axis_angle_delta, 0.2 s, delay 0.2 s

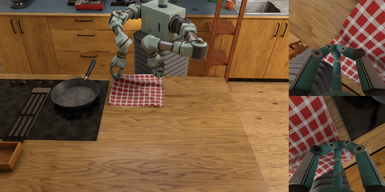R 564 129 73, 18 -17 -97, -22 -97 13, 4, tips 0 -5 147, 9 7 148, -10 9 145. L 363 307 75, -22 19 -96, 93 33 -15, 0, tips 0 8 147, 6 -4 148, -7 -4 148. Camera 1378 1223 980, -55 -57 -62, -72 69 1

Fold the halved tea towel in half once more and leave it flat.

right position: -0.1 0.1 -0.4; gripper: 0.8; thumb: 0.0 1.8 -1.0; index: -2.1 -1.5 -1.6; middle: 1.7 -1.3 -1.1
left position: 0.0 0.2 -0.3; rotation: -0.67 -0.68 -0.29 3.9; gripper: 3.1; thumb: 0.0 1.9 0.0; index: 1.7 -1.0 -0.1; middle: -1.6 -1.0 -0.1
